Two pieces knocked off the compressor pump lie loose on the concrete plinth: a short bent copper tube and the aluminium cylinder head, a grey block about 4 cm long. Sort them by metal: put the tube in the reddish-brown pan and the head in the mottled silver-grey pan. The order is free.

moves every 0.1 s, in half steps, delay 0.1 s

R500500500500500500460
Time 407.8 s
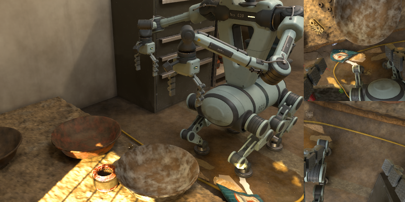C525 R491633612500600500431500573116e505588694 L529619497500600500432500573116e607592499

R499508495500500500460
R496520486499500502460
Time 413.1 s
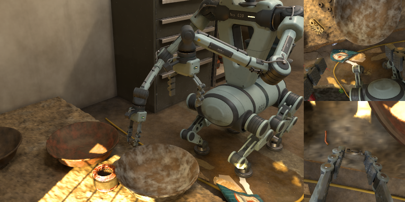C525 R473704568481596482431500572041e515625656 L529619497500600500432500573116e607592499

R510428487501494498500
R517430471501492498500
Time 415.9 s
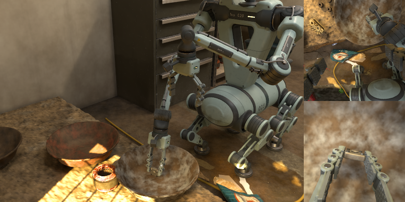C525 R501708510486597478415500553041e531620602 L529619497500600500432500573116e607592499

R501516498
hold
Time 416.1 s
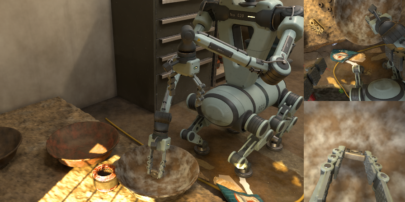C525 R501710510486597478415500553041e532620600 L529619497500600500432500573116e607592499

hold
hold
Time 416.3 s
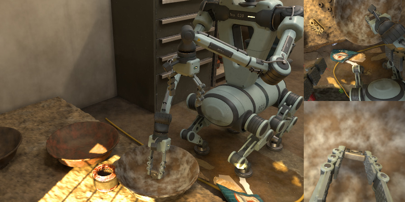C525 R501710510486597478415500553041e533620599 L529619497500600500432500573116e607592499

hold
R500500500500500500523
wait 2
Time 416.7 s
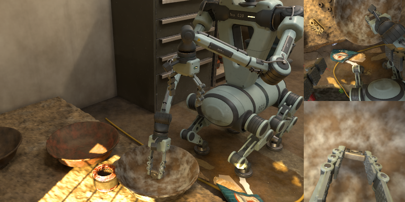C525 R501710510486597478415500553041e533620599 L529619497500600500432500573116e607592499

R500500500
hold
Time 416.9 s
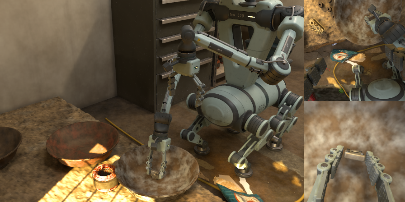C525 R501710510486596478415500553054e533620599 L529619497500600500432500573116e607592499

hold
hold
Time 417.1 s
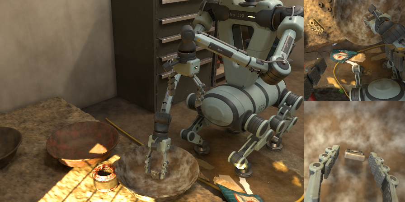C525 R501710510486596478415500553064e533620599 L529619497500600500432500573116e607592499

hold
R502486501
R502470504
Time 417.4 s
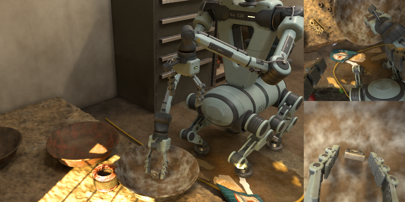C525 R501710510486597478415500553064e533620599 L529619497500600500432500573116e607592499

R502456508
R501448514
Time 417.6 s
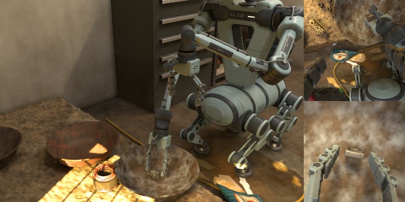C525 R501706511486596478415500553064e531620602 L529619497500600500432500573116e607592499

R495440525501502498500
R486440536504502498460e460498546
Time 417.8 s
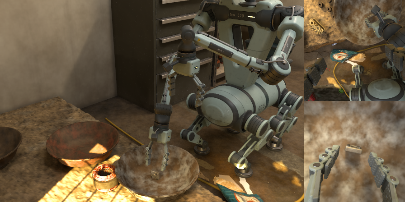C525 R501699512486596477415500553064e528622607 L529619497500600500432500573116e607592499

R478446550504504498460e457496551
R473454563505504496460
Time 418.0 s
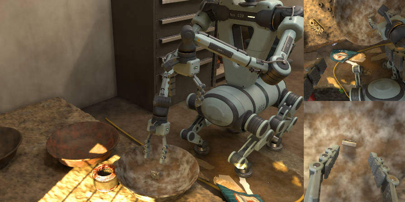C525 R500693517486597479416500554064e524622612 L529619497500600500432500573116e607592499

R470470568505504496500
R469486570505506496500
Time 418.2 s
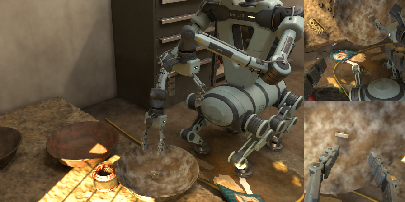C525 R497688524487597480417500555063e519622619 L529619497500600500432500573116e607592499

R468494572505508496463
R467496573506508494500
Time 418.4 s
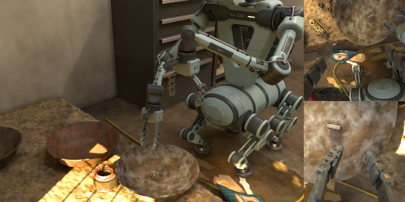C525 R493687532488598482418501557042e516622626 L529619497500600500432500573116e607592499

R467500573506506494500
R467508569503506495500
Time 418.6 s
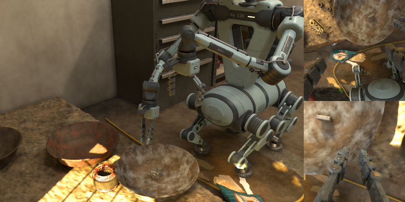C525 R490686541490598484420501560022e514622632 L529619497500600500432500573116e607592499

R466528563504506493500
R466546555504506493500
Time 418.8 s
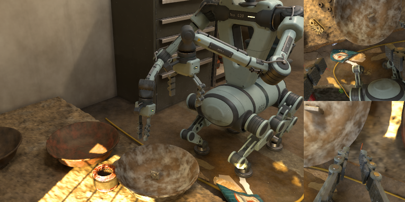C525 R486688548491598485421502561022e513622639 L529619497500600500432500573116e607592499

R477558535
R489560515501502498500
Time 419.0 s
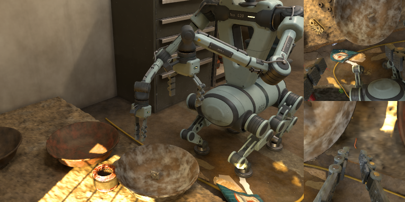C525 R482694554493599486422504563022e513623642 L529619497500600500432500573116e607592499

R497558498
R499552490
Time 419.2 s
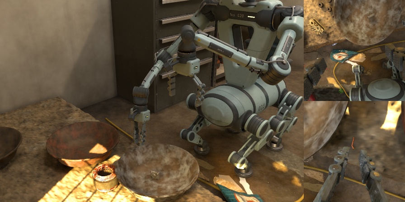C525 R482701555494599487423504564022e514624642 L529619497500600500432500573116e607592499

R501540491
R501526491
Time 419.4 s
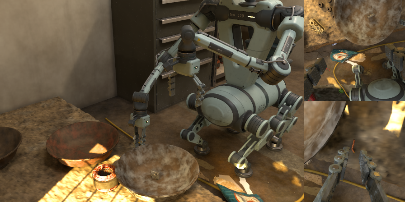C525 R482706553494599487423504563022e516625639 L529619497500600500432500573116e607592499

R501514494
hold
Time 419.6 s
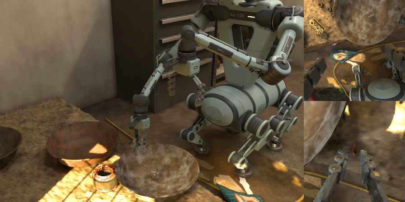C525 R482709552494599487423504563022e517626637 L529619497500600500432500573116e607592499

hold
hold
R498506499
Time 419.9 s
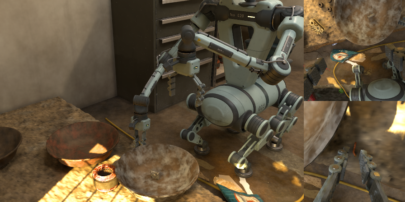C525 R482709552494599487423504563022e517626637 L529619497500600500432500573116e607592499

R497512498
R498516496502500501500
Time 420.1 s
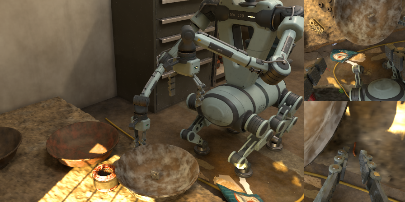C525 R482709552494599487423504563022e517626636 L529619497500600500432500573116e607592499

R498518496
R499520495
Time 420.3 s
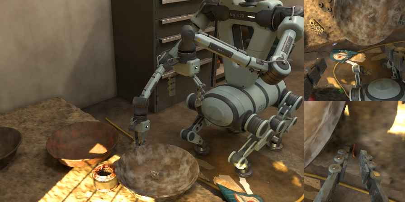C525 R481711552494599487423503563022e518626635 L529619497500600500432500573116e607592499

R499520495
R498516496
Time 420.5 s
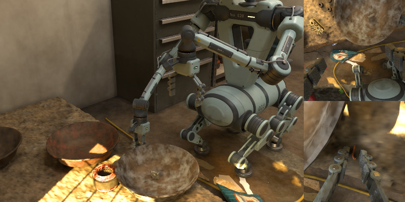C525 R481714551494599488423503563022e518626633 L529619497500600500432500573116e607592499

R498512496
hold
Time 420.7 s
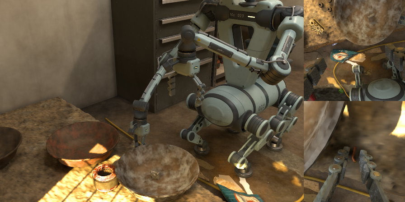C525 R481715551494599488423503564022e519626632 L529619497500600500432500573116e607592499

hold
R502510497497500501500
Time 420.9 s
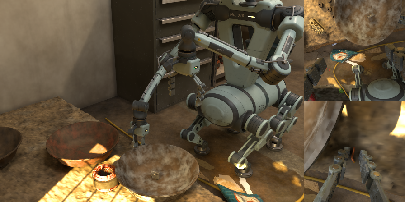C525 R481715551493599489423502564022e519626631 L529619498500600500432500573116e607592499

hold
hold
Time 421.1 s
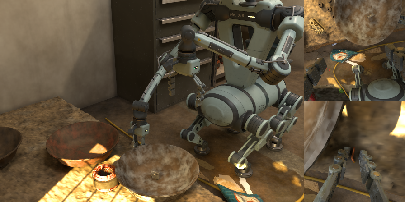C525 R481715551493599489423502564022e519626631 L529619497500600500432500573116e607592499

R501506498
R501502498497500501490
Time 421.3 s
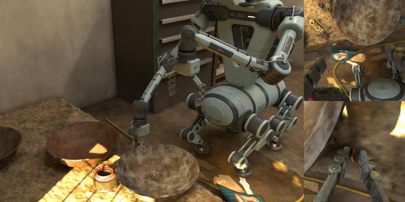C525 R481715551493599489423502564022e519626631 L529619497500600500432500573116e607592499

R501502498498500499478
hold
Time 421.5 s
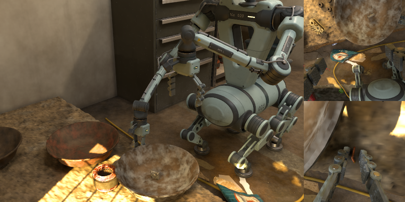C525 R481715551493599488423502564022e519626631 L529619497500600500432500573116e607592499

hold
hold
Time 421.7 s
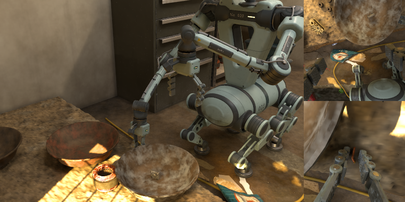C525 R481715551493599488423502564016e519626631 L529619497500600500432500573116e607592499

R500500500
hold
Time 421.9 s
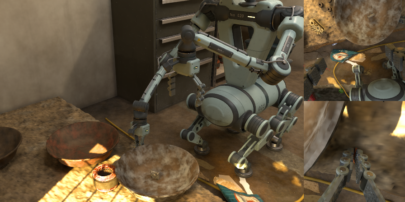C525 R481715551493599488423502564005e519626631 L529619497500600500432500573116e607592499

hold
hold
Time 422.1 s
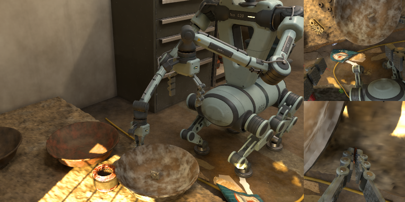C525 R481715551493599488423503564004e519626631 L529619497500600500432500573116e607592499

hold
R499486502
R500470504499500502500e485492522
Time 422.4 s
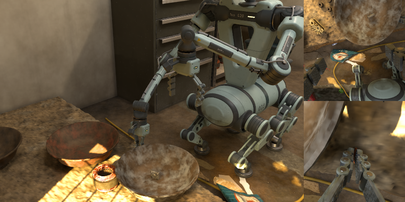C525 R481715551493599488423503564004e519626631 L529619497500600500432500573116e607592499

R498454508499502502500
R494444510499502502500
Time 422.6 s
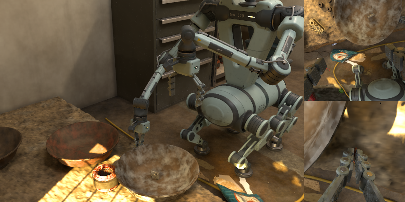C525 R481710552492599487423502564004e517625634 L529619497500600500432500573116e607592499

R488436514499504502500
R478430518498506503500
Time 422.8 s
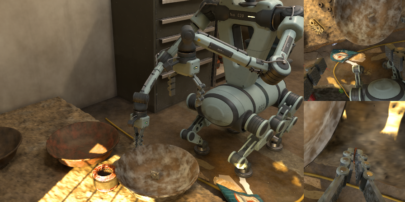C525 R480703553491599487424502565004e515624638 L529619497500600500432500573116e607592499

R469426522497508505500
R464432526497510505500
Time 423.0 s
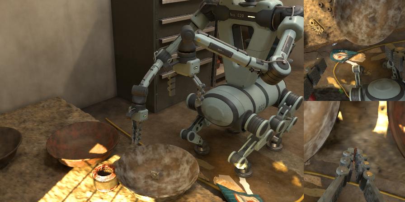C525 R477695555489598486426501567004e513623642 L529619497500600500432500573116e607592499

R457450526496512507500
R451468525494512506500
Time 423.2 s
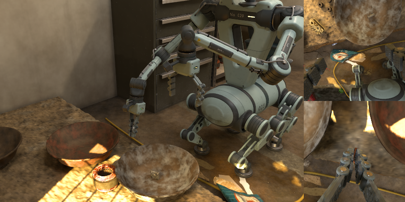C525 R473688558486598485428501570004e511621646 L529619497500600500432500573116e607592499

R439484525493512508500
R429494524493512508500
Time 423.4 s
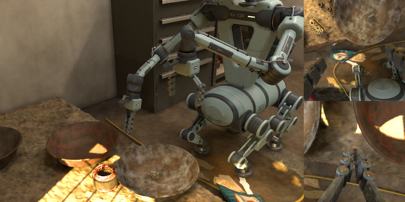C525 R467685561483597483432501573004e510620649 L529619497500600500432500573116e607592499

R421498521493512508500
R417496517494512510500
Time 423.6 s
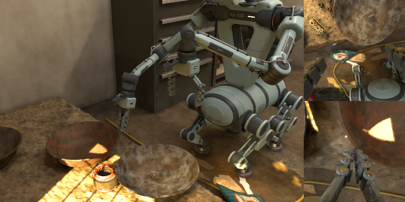C525 R458685563479596482435501576004e509618651 L529619497500600500432500573116e607592499

R421500513494512510500
R428508509492512509500
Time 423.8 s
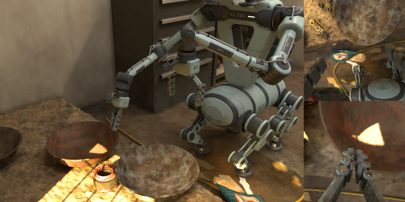C525 R449684565475595481439500579004e508617651 L529619497500600500432500573116e607592499

R434526506494510510500
R438544504494510510500
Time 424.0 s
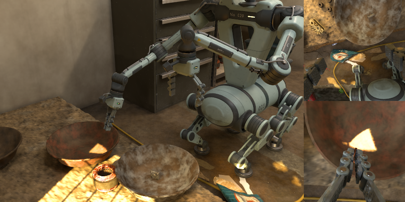C525 R441686566471594479442500582004e507617649 L529619497500600500432500573116e607592499

R446556501495508509500
R461560500496506507500
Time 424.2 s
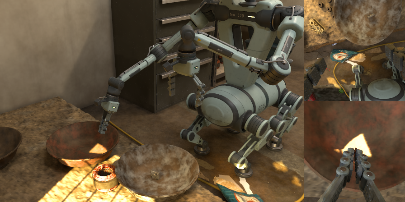C525 R435692567468592479445500584004e507617645 L529619497500600500432500573116e607592499

R475556499497504505500
R485550498498504503500
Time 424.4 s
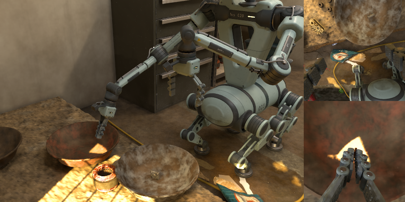C525 R431698567466591478447500585004e508617640 L529619497500600500432500573116e607592499

R494540499
R499528497501500503500
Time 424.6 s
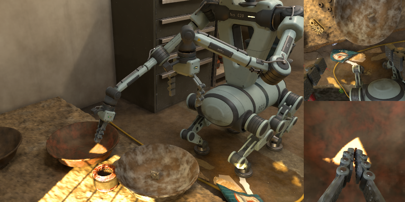C525 R429704567465591478448501586004e509617635 L529619497500600500432500573116e607592499

R499514497
hold
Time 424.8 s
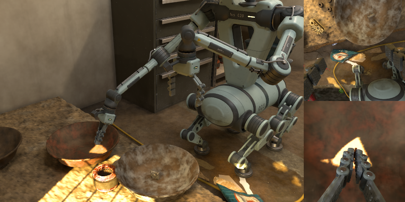C525 R429706567464591478448500585004e510618633 L529619497500600500432500573116e607592499

hold
hold
R501508498
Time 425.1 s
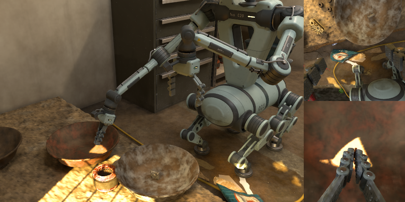C525 R429706567464591478448500585004e510618632 L529619497500600500432500573116e607592499

R499516497
R498520496
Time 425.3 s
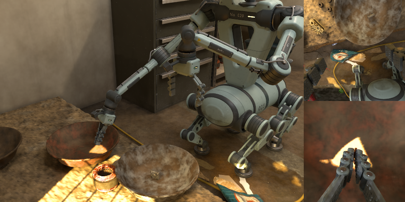C525 R429707567464591478448500585004e510617631 L529619497500600500432500573116e607592499

R494520499
R497516498
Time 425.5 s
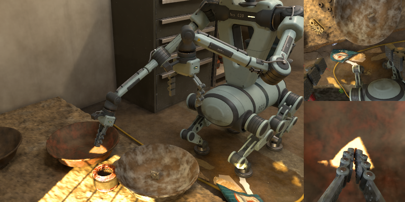C525 R429709566464591478448500585004e511617628 L529619497500600500432500573116e607592499

R498512499
R498506499
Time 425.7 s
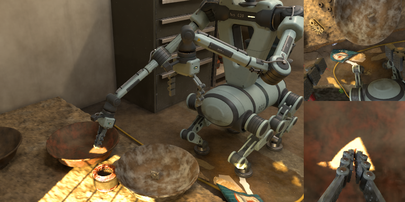C525 R428711566464591478448500585004e511616624 L529619497500600500432500573116e607592499

R500502500
hold
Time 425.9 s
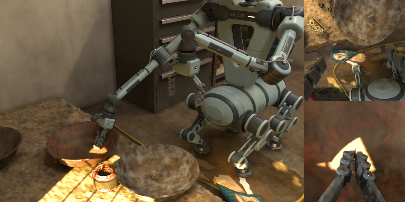C525 R428712566464591478448500585004e511615622 L529619497500600500432500573116e607592499

hold
R500500500500500500534
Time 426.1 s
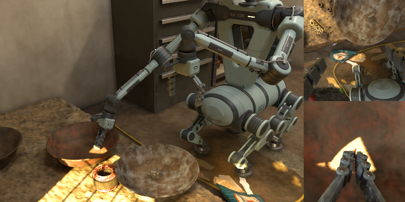C525 R428712566464591478448500585004e511615622 L529619497500600500432500573116e607592499

hold
hold
hold
